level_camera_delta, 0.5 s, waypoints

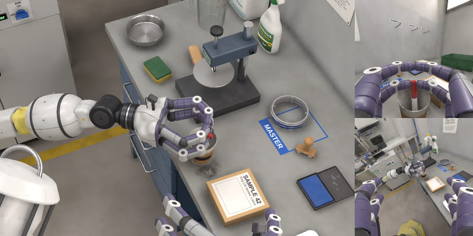R 86 1099 558, -18 48 86, 95 32 2, 202, tips 29 -117 235, 29 116 235, -29 116 235, -29 -116 235. L 106 1359 982, 96 -5 -26, -26 0 -96, 0, tips 29 12 209, 29 -8 209, -29 -20 209, -29 20 209. Camera 1519, 0 80 60, 100 0 0

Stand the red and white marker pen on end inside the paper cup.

L500500500500500500540t500521502i500476502m500486501r500514501
